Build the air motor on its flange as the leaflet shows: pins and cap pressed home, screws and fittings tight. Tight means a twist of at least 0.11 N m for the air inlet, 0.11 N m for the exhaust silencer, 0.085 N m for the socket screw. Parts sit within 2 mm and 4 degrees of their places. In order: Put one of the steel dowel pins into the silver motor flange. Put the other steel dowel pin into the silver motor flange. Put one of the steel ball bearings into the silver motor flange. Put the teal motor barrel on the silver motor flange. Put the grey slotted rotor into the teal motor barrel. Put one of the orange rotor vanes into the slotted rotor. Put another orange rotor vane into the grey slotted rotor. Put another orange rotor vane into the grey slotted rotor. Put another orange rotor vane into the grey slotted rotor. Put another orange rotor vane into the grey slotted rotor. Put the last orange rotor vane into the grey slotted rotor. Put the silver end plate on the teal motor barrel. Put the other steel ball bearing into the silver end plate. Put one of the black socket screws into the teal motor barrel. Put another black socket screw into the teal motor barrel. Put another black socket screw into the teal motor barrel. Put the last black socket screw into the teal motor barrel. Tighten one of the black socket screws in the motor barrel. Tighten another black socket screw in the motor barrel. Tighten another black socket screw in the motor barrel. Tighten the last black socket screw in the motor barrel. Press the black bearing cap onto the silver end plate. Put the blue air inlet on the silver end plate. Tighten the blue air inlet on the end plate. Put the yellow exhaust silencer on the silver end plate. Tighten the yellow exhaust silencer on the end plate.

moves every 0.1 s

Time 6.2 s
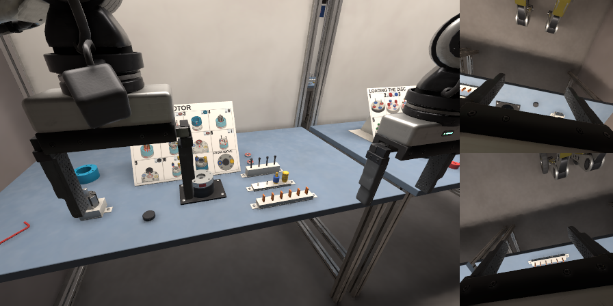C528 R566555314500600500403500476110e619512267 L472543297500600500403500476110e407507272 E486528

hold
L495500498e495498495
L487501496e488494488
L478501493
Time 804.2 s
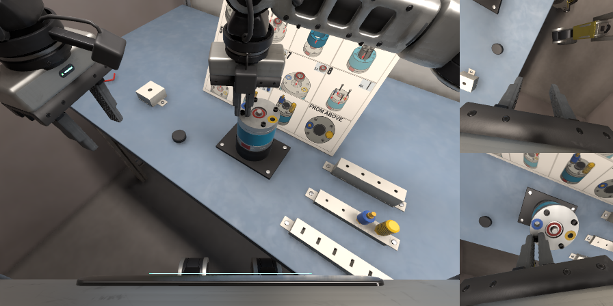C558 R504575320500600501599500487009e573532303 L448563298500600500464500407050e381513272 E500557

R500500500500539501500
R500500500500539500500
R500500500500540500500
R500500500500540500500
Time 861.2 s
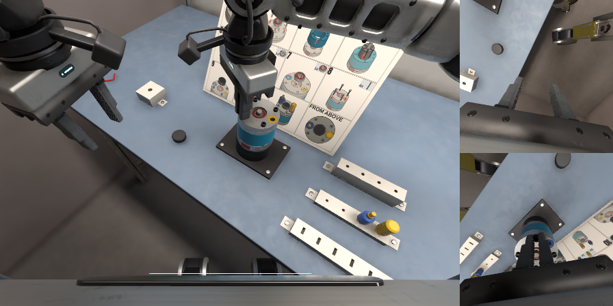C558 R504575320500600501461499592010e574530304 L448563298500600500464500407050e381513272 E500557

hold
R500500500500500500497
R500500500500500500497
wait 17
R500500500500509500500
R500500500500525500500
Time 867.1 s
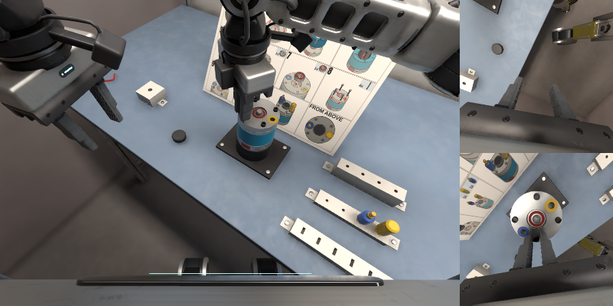C558 R504576320502600501540500408016e572534304 L448563298500600500464500407050e381513272 E500557

R500500500500481500500
R500500500500472500500
R500500500499470500500
R500500500499470500500
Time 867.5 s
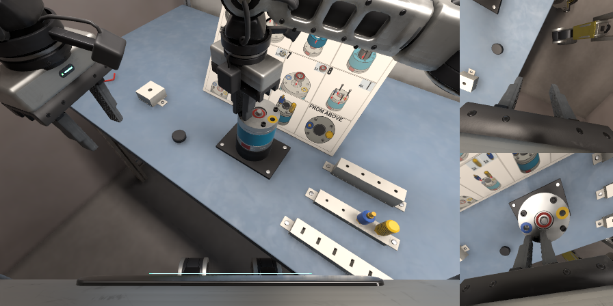C558 R504576320502600501573499432016e573533304 L448563298500600500464500407050e381513272 E500557

R500500500500470500500
R500500500500469500500
R500500501500469499500
R500500501500470499500
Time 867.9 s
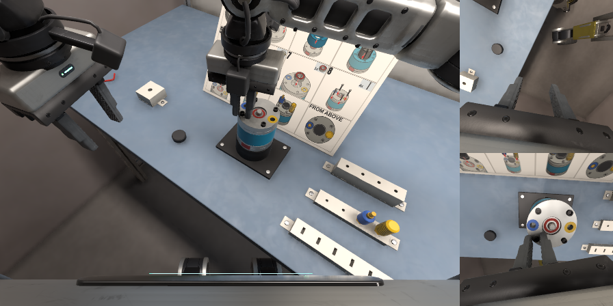C557 R508576325502600502596499471016e576533307 L451563303500600500463500407050e384514278 E500557

R500500500500470500500
R500500500499470500500
R500500500499469500500
R500500500500469500500
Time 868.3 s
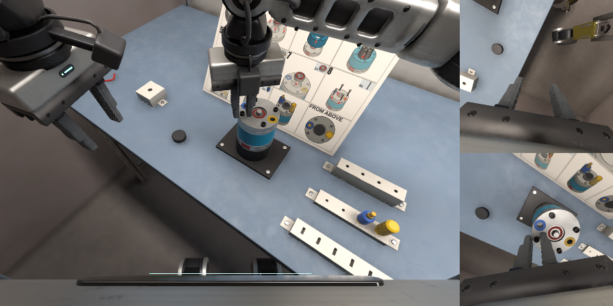C558 R504576320501600502598499519016e573532304 L448563298500600500464500407050e381513272 E500557

R500500499500470500500
R500500499500470500500
R500500500500470499500
R500500500500470499500
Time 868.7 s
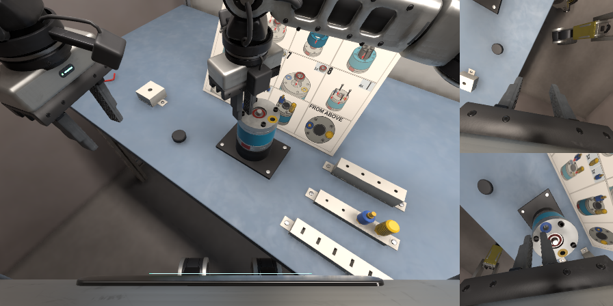C558 R504576320501600502580498560016e574531304 L448563298500600500464500407050e381513272 E500557

R500500500499469500500
R500500500499469500500
R500500501500470500500
R500500500500470500500
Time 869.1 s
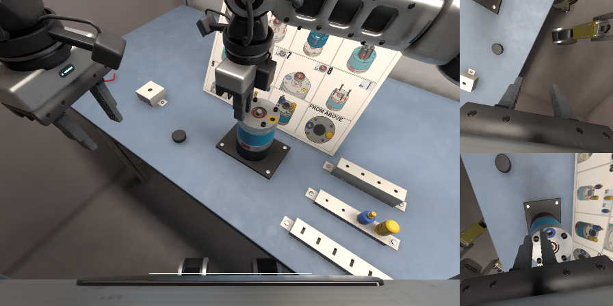C558 R504575320500600502544498590016e574531303 L448563298500600500464500407050e381513272 E500557

R500500500500470500500
R499500500499469499500
R499500500499469499500
R500500500500470500500
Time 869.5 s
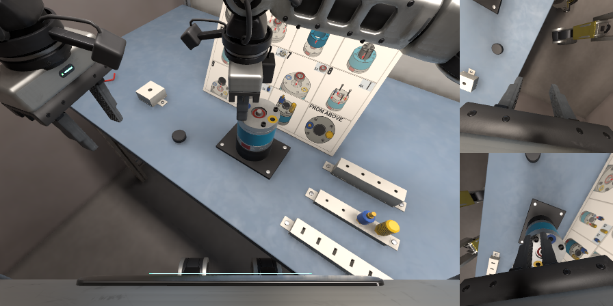C558 R504576320500600501499499600016e574530304 L448563298500600500464500407050e381513272 E500557

R500500499500470500500
R500500499499470500500
R500500500499476500500
R501500501500489500500
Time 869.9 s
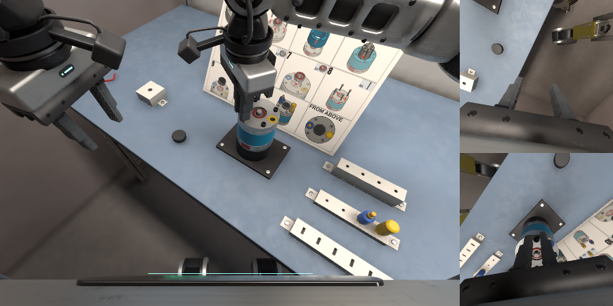C558 R504576320500600500461500592016e574530304 L448563298500600500464500407050e381513272 E500557

hold
R500500500
R500500500500500500500
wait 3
R500500500500500500494
hold
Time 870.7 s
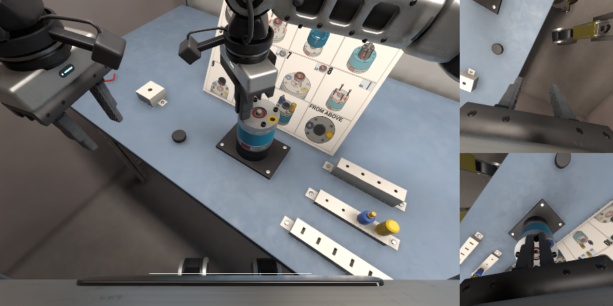C558 R504576320500600500461500592009e574530304 L448563298500600500464500407050e381513272 E500557

R499500500500500500496
hold
hold
R500500500500500500497
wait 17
R500500500500509500500
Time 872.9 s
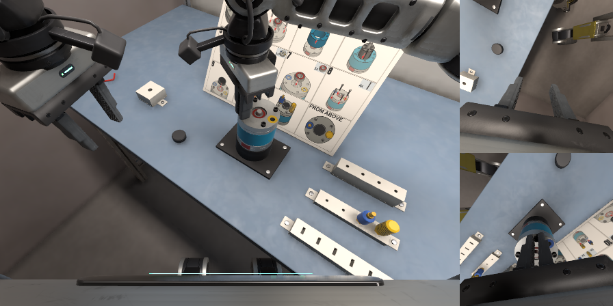C558 R504576320500600500461500592009e574530304 L448563298500600500464500407050e381513272 E500557

R500500500501525500500
R500500500501536500500
R500500500500539501500
R500500500500539501500
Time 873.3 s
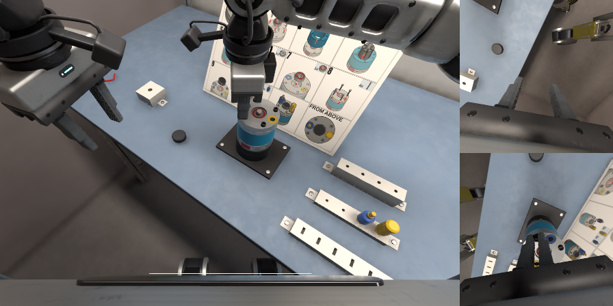C558 R504576320500600501507499600009e574530303 L448563298500600500464500407050e381513272 E500557

R500500500501539500500
R500500500501539500500
R500500500501539500500
R500500499500540500500
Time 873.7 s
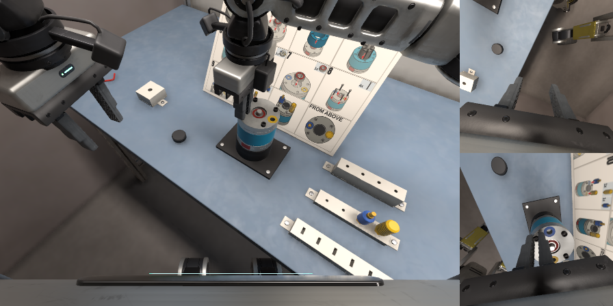C558 R504576320501600502561498579009e574531304 L448563298500600500464500407050e381513272 E500557

R500500500500534501500
R499500500500523501500
R500500500500516500500
R500500500500513500500
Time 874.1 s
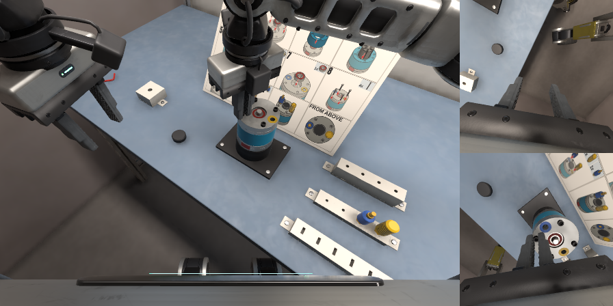C557 R508576324501600502588499548009e577532307 L451563303500600500463500407050e384514278 E500557

R500500500501513500500
R500500500501513500500
R500500500500513500500
R500500500500513500500
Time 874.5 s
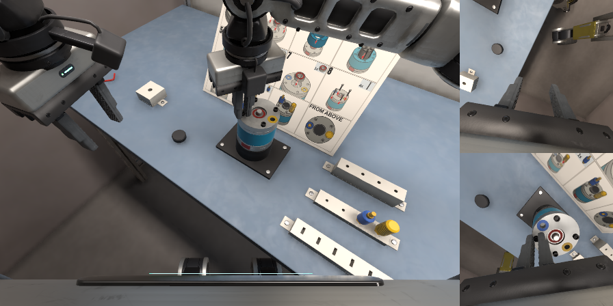C558 R504576320501600502595499531009e574532304 L448563298500600500464500407050e381513272 E500557

R500500500500513500500
R500500500500519500500
R500500500500529500500
R499500500500537500500
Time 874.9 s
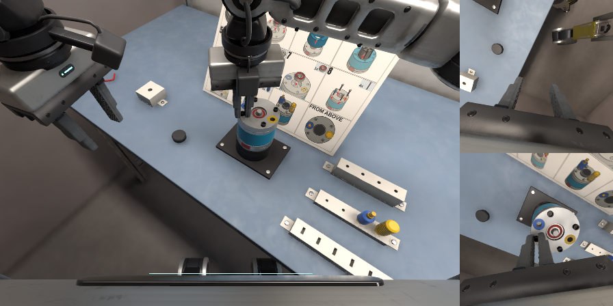C558 R504576320501600502600499501009e573532304 L448563298500600500464500407050e381513272 E500557

R500500500501534500500
R500500499501523500500
R500500499500515501500
R500500500500513501500
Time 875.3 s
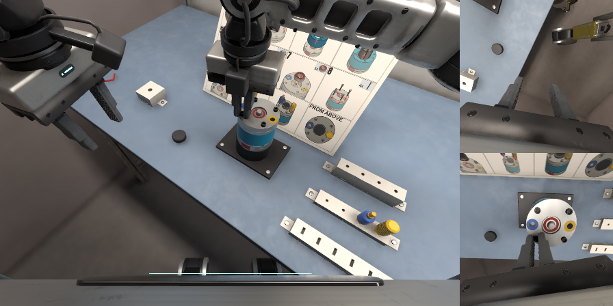C558 R504576320502600502593499463009e573532304 L448563298500600500464500407050e381513272 E500557

R500500500500513500500
R500500500500513500500
R500500500500513500500
R500500500500513500500
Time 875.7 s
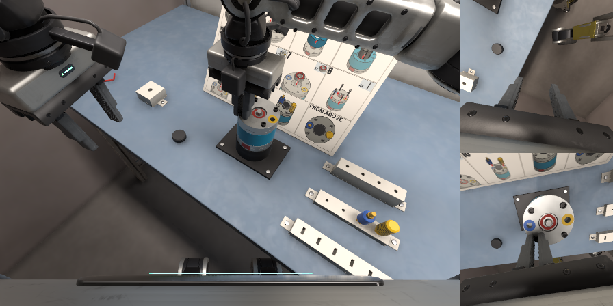C558 R504576320502600502584500445009e573533304 L448563298500600500464500407050e381513272 E500557

R500500500500513500500
R500500500500519500500
R500500500500530500500
R500500500501537500500
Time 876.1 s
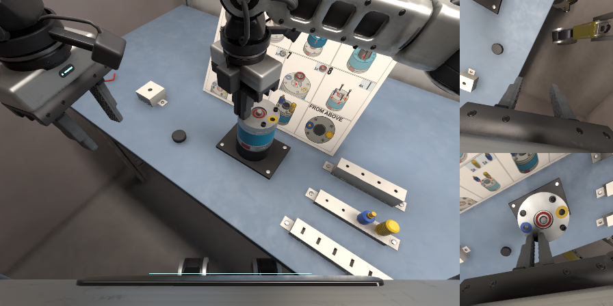C558 R504576320502600501563500422009e572533304 L448563298500600500464500407050e381513272 E500557

R500500500501530500500
R500500500500514500500
hold
R500500500500501500500
